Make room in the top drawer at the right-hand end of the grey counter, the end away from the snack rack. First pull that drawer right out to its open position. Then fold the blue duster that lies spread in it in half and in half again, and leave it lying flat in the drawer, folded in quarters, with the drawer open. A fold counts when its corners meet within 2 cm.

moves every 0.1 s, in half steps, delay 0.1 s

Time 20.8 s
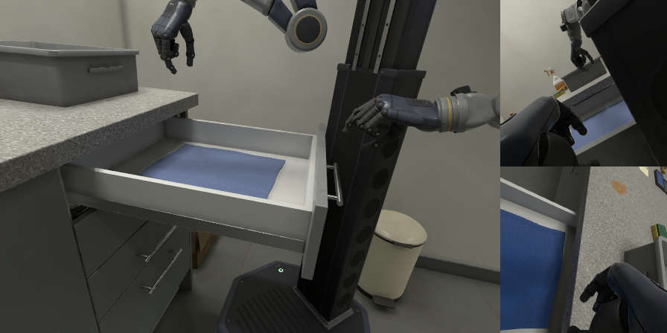C524 R460518432512593535439535429022t515521624i515572625m506544574r490541566l478539560e536492433 L559541382450580534579558480022t515479624i515427625m507457574r490460566l478461560e626448377

R524542485507448517500e578458537
R505524461490452530500e573454535
R491504453479460537500e564452530
R486488455476470540500e557452530
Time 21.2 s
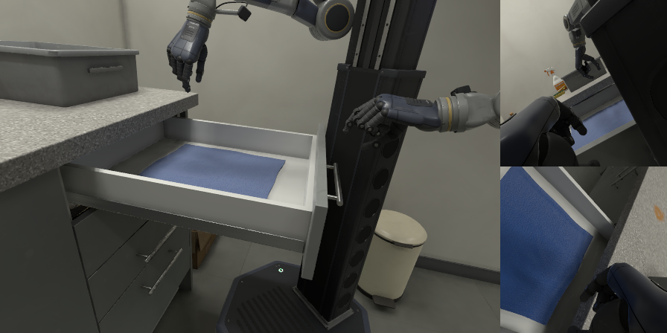C524 R465527429483590540465532412022t515521624i515572625m506544575r490541566l478539560e555481442 L559541382450580534579558480022t515479624i515427625m507457574r490460566l478461560e626448377

R485480463480478540500
R486474478483486539500
R493474496486494535500 L500500500501500498500
R508482515488502523500
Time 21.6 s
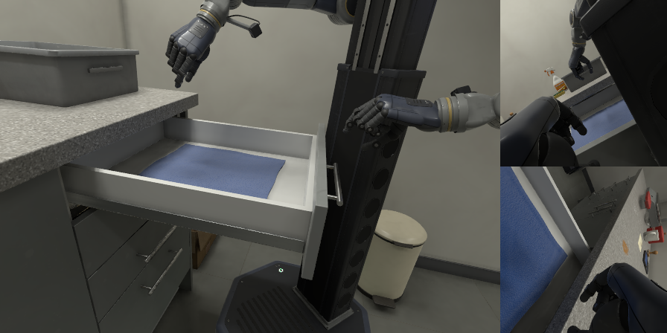C524 R461522422453585523472510404022t515521624i515572625m506544575r490541566l478539560e566470449 L559541382450580534579558480022t515479624i515427625m507457574r490460566l478461560e626448377

R525498534489508507500e536442531
R540514545490512492500e530448523
R550526546489514482500e525456515
R554526541487514477500e518464510
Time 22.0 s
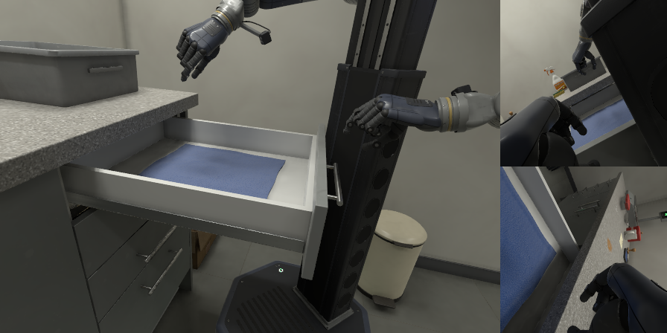C524 R468523429452586519466502406022t515521624i515572625m506544575r490541566l478539560e572458455 L560541382451580534579558480022t515479624i515427625m507457574r490460566l478461560e626448377

R551520536487514475500e515468507 L498498499
R545516530491512478500e510476501
R536512525491510482500 L498500499
R528506518492508487500
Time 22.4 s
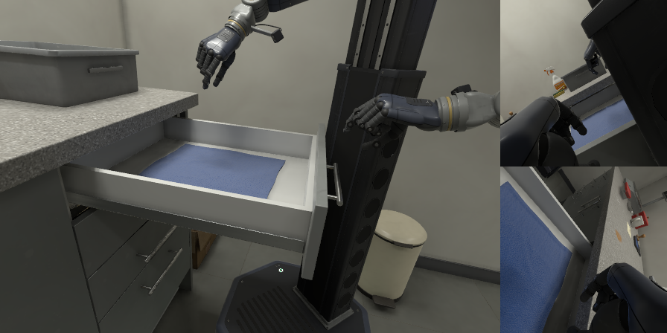C524 R478527436467593515458500409022t515521624i515572625m506544575r490541566l478539560e575453456 L559541382451580534579557480022t515479624i515427625m507457574r490460566l478461560e626448377

R517502512495506490500
R508502507
hold
R500500500
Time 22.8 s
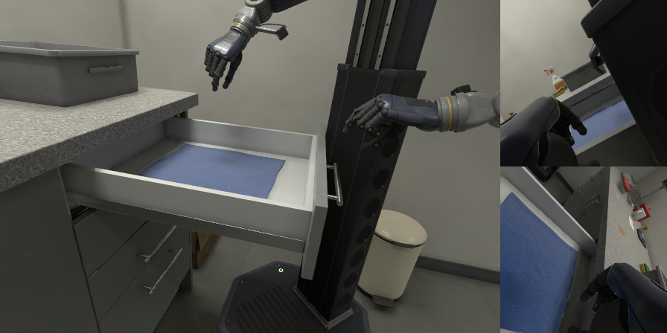C524 R483528439475596513454500411022t515521624i515572625m506544575r490541566l478539560e576450456 L559541382451580534579558480022t515479624i515427625m507457574r490460566l478461560e626448377

hold
R498500499
hold
hold
R496502499
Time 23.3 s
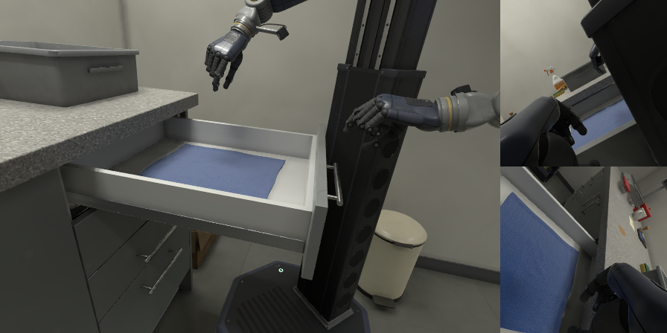C524 R483528439475596513454500411022t515521624i515572625m506544575r490541566l478539560e576450456 L559541382451580534579558480022t515479624i515427625m507457574r490460566l478461560e626448377

R494502498
hold
hold
hold
R496508501500498500500e499510491 L491498508496508499500
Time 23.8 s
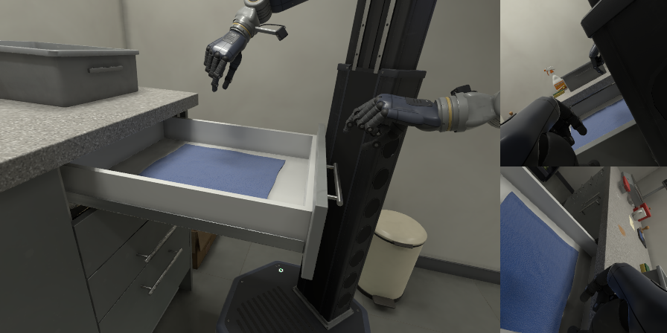C524 R482528439475596513454500411022t515521624i515572625m506544575r490541566l478539560e576451457 L559541382451580534579557480022t515479624i515427625m507457574r490460566l478461560e626448377

R494516500501496503500e498518482 L483496518491516497500e501496504
R490522499503496505500e496520475 L477492526487524496500e490498528
R487524500504494508500e495520484 L470490532485528495500e480498542
R487528502504494508500 L470492534485530495500e478500539
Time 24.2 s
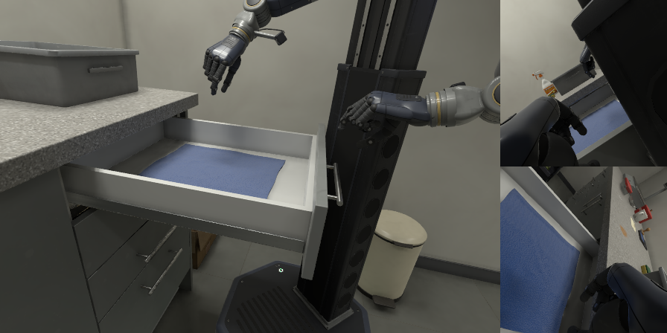C524 R481532439472595513456500410022t515521624i515572625m506544575r490541566l478539560e574455453 L556540387457584534577554465022t515479624i515427625m507457574r490460566l478461560e624447382

R487528502503494509500 L470492534485530493500e484500528
R487528500503494509500 L470492532484530492500e495500509
R487528500504494508500 L470492532483530494500e503504492
R487528500504494508500 L472492533485530495500e505510485
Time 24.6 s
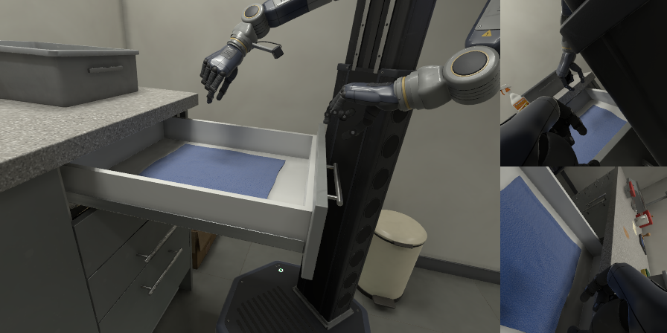C524 R478538440465593514460499408022t515521624i515572625m506544575r490541566l478539560e572459454 L550539394469590532568544442022t515479624i515427625m507457574r490460566l478461560e623447384

R487528500504494508500 L472492533485530495500e501516485
R487528502503494505500 L470494534485530495500
R487528502503496505500 L467498535485530495500
R486530504503496505500 L468502538483530494500
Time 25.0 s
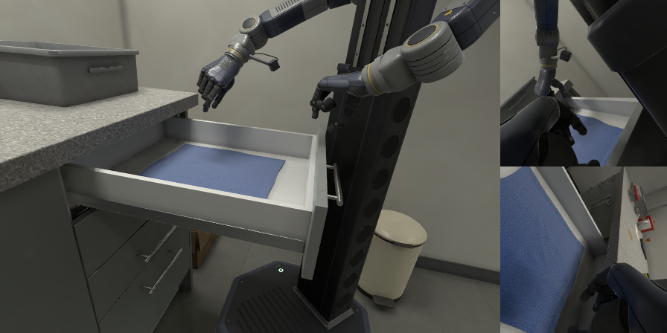C524 R475543440460591515464500407022t515521624i515572625m506544575r490541566l478539560e570462455 L545538401479594528556535425022t515479624i515427625m507457574r490460566l478461560e622450382

R486530504 L468506538483530494500
R486528504501498503500 L466510539485530493500
R487528502501498503500 L467514542485530493500
R487528502501498503500 L467516542483530494500
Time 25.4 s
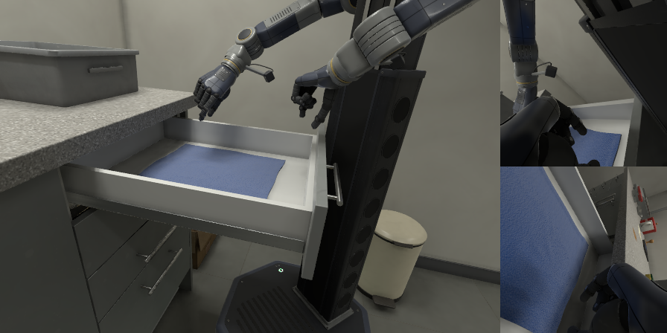C524 R472551441457589515467500406022t515521624i515572625m506544575r490541566l478539560e566467456 L537540410489598518536521409022t515479624i515427625m507457574r490460566l478461560e614462383

R486526504 L466518537483530494500e453556497
R488524504 L469516530487526496500e459590423
R489520502 L476512528489522496500e449610363
R491518501 L480512529491520497500e425598371
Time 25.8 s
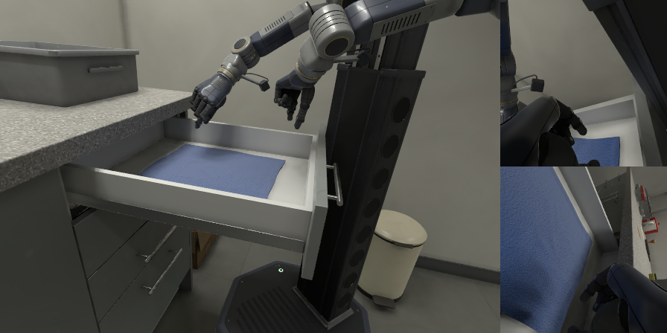C524 R469556442456589515467500406022t515521624i515572625m506544575r490541566l478539560e563470456 L531543417496600509519509402022t515479624i515427625m507457574r490460566l478461560e607475377

R489522501 L476534532491520495500e407572420
R486526504 L476558532491520495500e403552455
R485524506 L483570518492512497500
R490522505 L494572506498504499500
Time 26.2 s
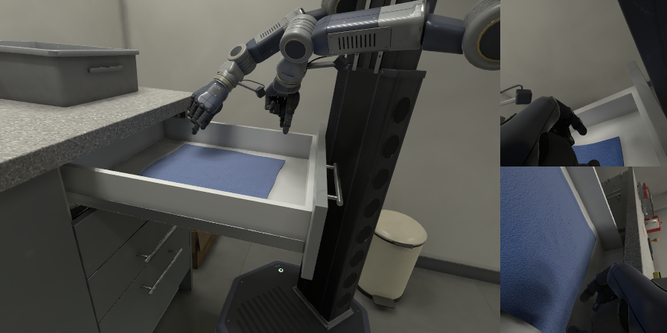C524 R466561442456589515467500406022t515521624i515572625m506544575r490541566l478539560e559475456 L526553424500600499501499400022t515479624i515427625m507457574r490460566l478461560e585493356

R495516503 L499560502
R497510501 L503542499
R498504499 L501522498
hold
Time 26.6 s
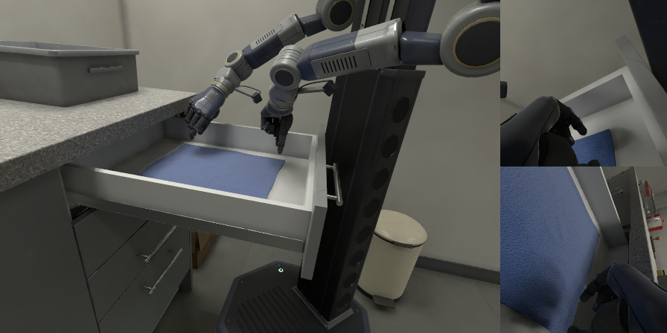C524 R465564443456589515467500406022t515521624i515572625m506544575r490541566l478539560e557477456 L525564425500600499501499400022t515479624i515427625m507457574r490460566l478461560e582494354

hold
hold
hold
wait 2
R503498499 L503498499
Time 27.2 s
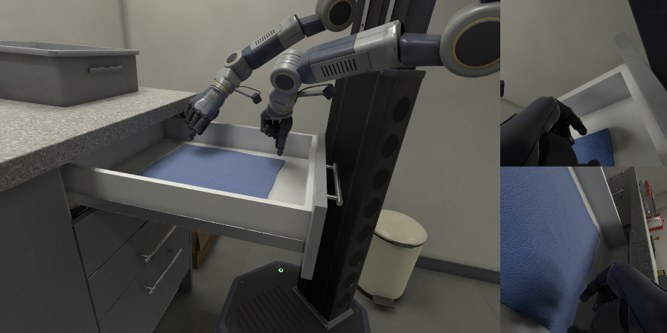C524 R465565443456589515467500406022t515521624i515572625m506544575r490541566l478539560e557477456 L525565425500600500501500400022t515479624i515427625m507457574r490460566l478461560e582494354

hold
R502500501
hold
hold
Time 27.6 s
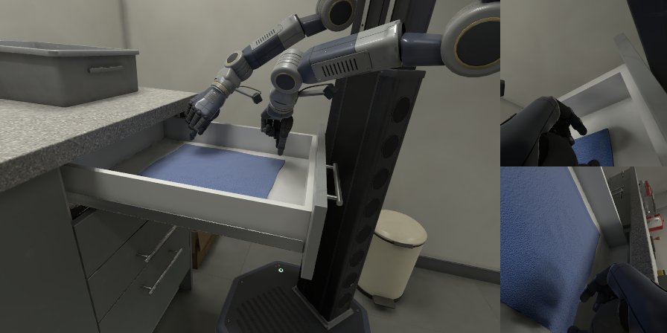C524 R465565443456589515467500406022t515521624i515572625m506544575r490541566l478539560e557476456 L525564425500600500501500400022t515479624i515427625m507457574r490460566l478461560e582494355

R494510500 L501510498
R489520502 L501522496
R484526503 L501528496
R484528503 L499526497
